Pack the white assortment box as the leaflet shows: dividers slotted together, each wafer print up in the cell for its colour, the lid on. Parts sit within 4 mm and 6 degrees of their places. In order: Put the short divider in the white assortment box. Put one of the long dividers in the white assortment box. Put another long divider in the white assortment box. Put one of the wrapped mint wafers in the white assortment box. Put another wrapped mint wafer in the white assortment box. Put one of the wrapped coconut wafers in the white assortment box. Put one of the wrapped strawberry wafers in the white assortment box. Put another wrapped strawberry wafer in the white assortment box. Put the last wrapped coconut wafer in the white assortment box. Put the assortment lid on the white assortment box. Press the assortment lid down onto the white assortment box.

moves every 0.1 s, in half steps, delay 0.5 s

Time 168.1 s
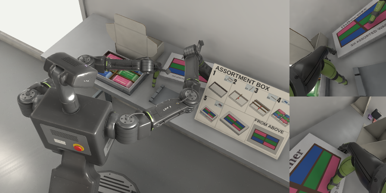C550 R570828551494599515590512458096t513469614i521598625m504598625r488598621l472604602e537781479 L504829559501600504468504405096t515512623i519394624m506393625r490459566l478461559e418775531

R475496483i501501500m501499501r500504499 L490498480i509502501
Ri502503499m502499501r500503499 L498498487i509502501
Ri502506497m502496501r501501499 Li510502500
R492498503501500502500i501507497m501493501r501497500
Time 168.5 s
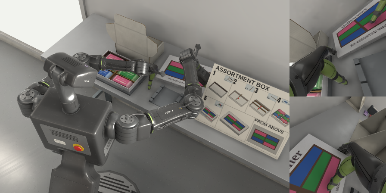C550 R565828544495599515588512454096t513469614i520595626m503594625r487595622l472604602e541783472 L499829555501600504464504407096t515512623i519393624m506393625r490459566l478461559e412775535

Ri500504498m500488500r500493500 Li508500500
Ri499496501m498484500r499488501
Ri499492502m497483500r499484502 Li507497499
Rm497483500r499485502
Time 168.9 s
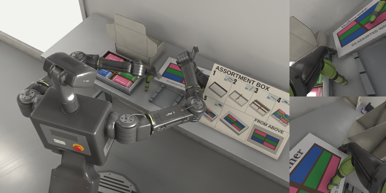C550 R561828540495599515587512452096t513469614i521600625m504600625r487601621l472604602e543783468 L497829553501600504461504408096t515512623i522395624m506393625r490459566l478461559e409776537

Ri499496501m498483499r500486502 Li506499499
Rm500485499r501488502
Rm502487500r502491502
Rm503490500r504495501
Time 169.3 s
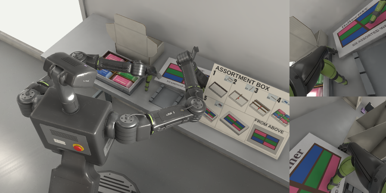C550 R561828540495599515587512451096t513469614i522605623m505600625r488601620l472604602e543783468 L496829553501600504461504408096t515512623i525396625m506393625r490459566l478461559e409775537

Rm504493500r504498500
Rm503495500r504500499 Li508497499
Rm501497500r501502498
Rm498496500r498501498 Li508496498
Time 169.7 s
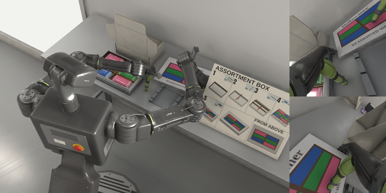C550 R562828540495599515587512451096t513469614i521598625m502595625r486594622l472604602e543783468 L496829553501600504462504408096t515512623i523395625m506393625r490459566l478461559e409776537

Ri500498501m495495500r494499499
Ri500495502m493492500r493496501
Ri500492502m493489500r493493502 Li507498499
Ri501489502m496486500r497491503
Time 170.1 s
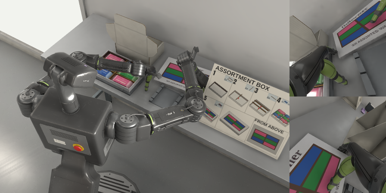C550 R561828540495599515587512452096t513469614i521598625m507597625r490597622l472604602e543783468 L496829553501600504462504408096t515512623i523396625m506393625r490459566l478461559e409775537

Ri501488502m501485500r501491504
Ri501490501m505485500r505492503
Ri501493501m507486500r508493502 Li507497499
Ri500496500m507488500r508495500
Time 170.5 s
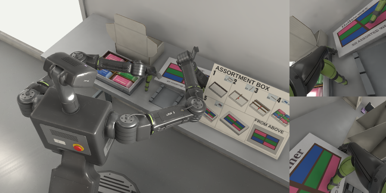C550 R561828540495599515587512451096t513469614i521600625m503600625r486601620l472604602e543783468 L496829553501600503461504408096t515512623i524395625m506393625r490459566l478461559e409776537

Ri499499499m507491500r508499498 Li508498499
Ri497501499m503494500r504505496
Ri496503499m498497500r498507496 Li508502500
Ri495503499m492497500r491506496
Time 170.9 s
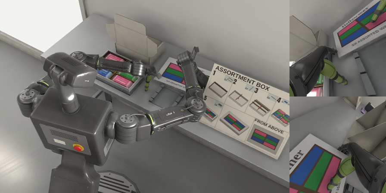C550 R562828540495599515587512451096t513469614i522595626m501595625r485596623l471604602e543783468 L496829553501600504462504408096t515512623i523394624m506393625r490459566l478461559e409776537

Ri495501500m492495500r491503499 Li508502501
Ri498497501m493491500r495498502 Li507502501
Ri503492503m495487500r500496503
Ri507489504m498483500r502494503 Li506502501
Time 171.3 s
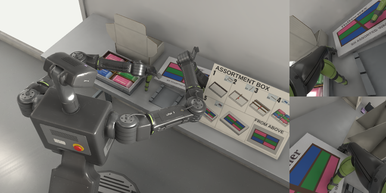C550 R562828540495599515587512451096t513469614i522596625m510596625r494597621l472604602e543783468 L496829553501600503462504408096t515512623i523391623m506393625r490459566l478461559e409776537

Ri507486503m502483500r504490503
Ri507486502m506484500r505490503 Li505501500
Ri505493501m507484500r504490502 Li506501500
Ri501497500m507487500r502493501
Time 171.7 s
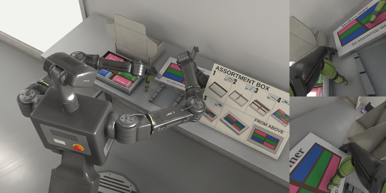C550 R561828540495599515587512451096t513469614i516602624m501602625r485603619l472604602e543783468 L497829553501600503461504408096t515512623i525393624m506393625r490459566l478461559e409776537

Ri495502498m504491500r498496499 Li508498499
Ri492507497m501494500r494500498
Ri492508496m495497500r491504497 Li508497499
Ri492506498m492498500r491503497 Li508496498
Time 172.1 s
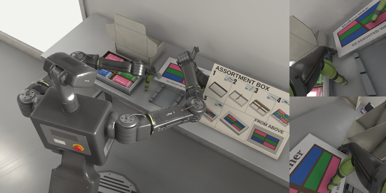C550 R562828540495599515587512451096t513469614i524595627m503595625r489596623l472604602e543783468 L496829553501600504462504408096t515512623i523395625m506393625r490459566l478461559e409776537

Ri499500501m492496500 Li508496498
Ri503496502m493492500r499497501
Ri505495502m497488501r505493504
Ri506491503m501484501r509494504 Li507496498
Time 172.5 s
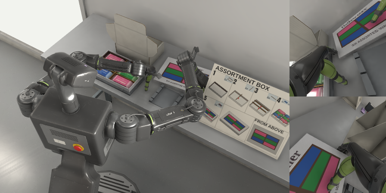C550 R562828540495599515587512451096t513469614i522596625m509595625r489596622l472604602e543783468 L496829553501600504462504408096t515512623i523397625m506393625r490459566l478461559e409775537

Ri505488503m506484500r509494504
Ri504487503m508483500r508491503 Li506495498
Ri500487502m507484499r506490501
Ri495489501m505485499r501494499
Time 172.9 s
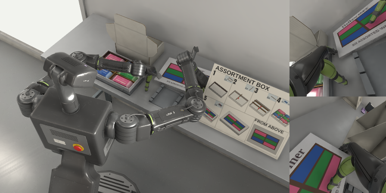C550 R561828540495599515587512452096t513469614i518602624m500601625r481602619l470605602e543783468 L497829553501600504461504408096t515512623i524396625m506393625r490459566l478461559e409776537

Ri492495500m501489499r494501498
Ri492501499m496493500r491507497 Li509499499
Ri492504497m493497500r491506496 Li509500499
R494496502i494506497m493499501r494504498 L501496492
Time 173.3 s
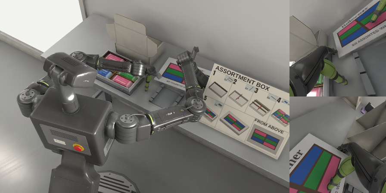C550 R562828540495599515587512451096t513469614i526596626m505597625r491598623l472605602e543783468 L496829553501600504462504408096t515512623i524395625m506393625r490459566l478461559e409776537

R504494495501496502500i499505497m492497500r500500501 L494494499i508499499
R512494493i505502500m495495501r503498502 L492494506
R516494498500498500500i508498502m500493501 L492494513
R520494513i505496503m506494501r502498501 L497496520498502501500i504496498
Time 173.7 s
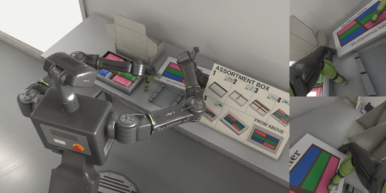C550 R562828540495599515586512451096t513469614i520595626m508594625r489597622l472605602e543783468 L496829553501600503462504408096t515512623i522392623m506393625r490459566l478461559e409776537

R520496527m508497500 L505496526i499495498
R519496536m504502499 L511498529i494496499
R517496537i499499500m501504499 L511498529i493497499
R515496534m499504500 L512498526
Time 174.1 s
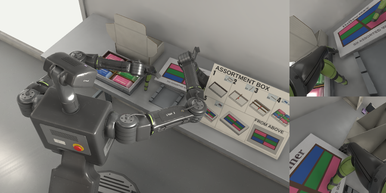C550 R563828539494599515587512453096t513469614i517602623m498598625r485600621l471605602e544782467 L496829553501600503460503408096t515512623i529397625m506393625r490459566l478461559e408775538

R511498532 L513498525
R503498525m499501500 L512500516
R492500516 L511500504
R483500508 L512500493
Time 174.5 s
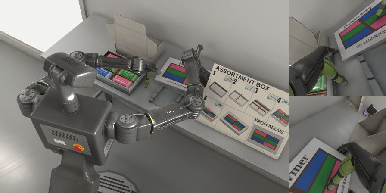C550 R568827544494599515587512453096t513469614i522598626m506593626r487598622l472605602e541781472 L497829559501600502459502409096t515512623i528396625m506393625r490459566l478461559e409775537

R481500504 L512498489
R484498505 L510498490
R486498505i500497500m500497500r501498500
R490494503i501493501m500493500r501496500 L502492493
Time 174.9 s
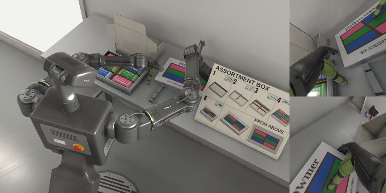C550 R570828551494599515587512453096t513469614i521597626m504597626r487598622l472605602e537780480 L500829564500600502459502409096t515512623i524394624m506393625r490459566l478461559e412776535

R492486499i501491501m500490500r501494500 L502484489
R491478494i500489502m500488501r500492500 L502478486
R491474494i499489502m499488501r500493501 L502476486
R489476496m499490501 L502476486i505501500e502486499
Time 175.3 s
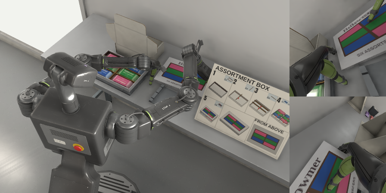C550 R568828553495599515587511453096t513469614i521600625m504600625r487600621l472605602e536780481 L503829563500600502460502408096t515512623i521394624m506393625r490459566l478461559e415776533

R489476496i499493502m499493501r499498502 L504476485i506501500e506482498
R489482498i499497501m500497500r499502501 L505482486i507501500
Ri499500500m500500499r499505500 Li508502501
Ri499502499m500502498r500507499 Li508503501
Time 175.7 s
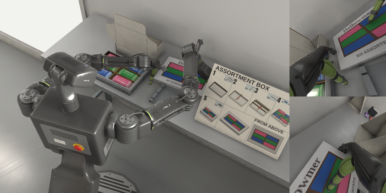C550 R568826552495599515587511453096t513469614i522597625m504597625r488597621l472605602e536779480 L503827563500600503461502408096t515512623i519394624m506393625r490459566l478461559e415775534

Ri500503498m501501498r500507498 Li508504502
Ri500502499m501498499r501503498 Li508505502
Ri501498500m501493501r502498498 Li507505502
Ri501491502m501487502r501493500 Li506504501
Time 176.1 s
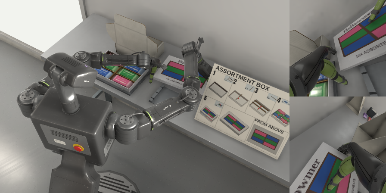C550 R568822551495599515587511453096t513469614i521595627m504595626r487595623l472605602e538778479 L502824562500600503461503408096t515512623i519395623m506393625r490459566l478461559e415772534

Ri501485502m500487502r501487501
Ri500484503m499486502r500486502 Li505500500
R490496503i499486502m498486501r499488503
Ri498489502m498487501r498491503 Li505498499
